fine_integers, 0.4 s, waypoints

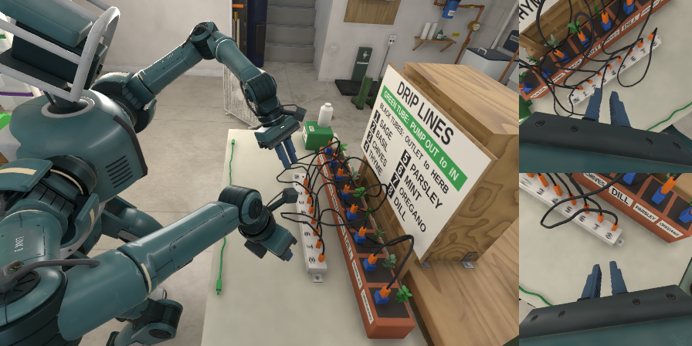R 515 -208 902, 46 17 -87, 67 -70 22, 17. L 543 30 976, 43 -17 -89, -71 -67 -22, 17. Base. Camera 429 -582 1435, 4 77 -64, 100 -1 6
51455,-20841,90245,27647,11954,7835,1677,54346,2998,97602,-27438,12700,-7361,1676,0,0,0

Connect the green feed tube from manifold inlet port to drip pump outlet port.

47353,-21448,91367,26047,14303,4176,2343,49863,11677,96651,-25995,14683,-3833,2342,4,3,1
